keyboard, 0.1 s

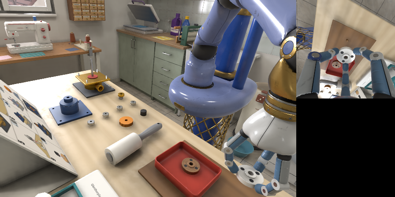R 230 296 247, 0 100 -1, -82 0 -57, 43, tips 0 -28 147, 26 16 146, -27 15 147. Base. Camera 410, 3 48 88, 100 -6 0

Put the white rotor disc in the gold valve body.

> a10 r5 w12 x15
